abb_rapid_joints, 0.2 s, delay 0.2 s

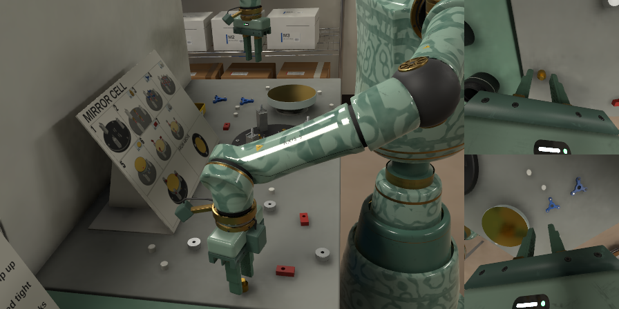R joints 103 73 -99 122 -123 106 -30, 385 -334 157, 0 0 -100, 72 -70 0, 27. L joints 88 62 -106 72 117 -81 3, 491 486 24, -1 0 -100, -50 -87 0, 34. Torso joints 369. Base. Camera 494 1086 587, -1 -88 -48, -100 5 -8
T_ROB_R: MoveAbsJ [102.5,72.9,-98.7,121.9,-122.6,105.6,-30.3], vmax, fine, tool0;
T_ROB_R: g_MoveTo 26.8;
T_ROB_L: MoveAbsJ [88.4,62.1,-105.8,72.4,116.7,-80.7,3.2], vmax, fine, tool0;
T_ROB_L: g_MoveTo 34.0;
Set_torso [368.8];
Set_base [0.0,0.0,0.0];

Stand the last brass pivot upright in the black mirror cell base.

T_ROB_L: MoveAbsJ [87.0,61.5,-105.7,71.4,116.1,-79.2,2.4], vmax, fine, tool0;
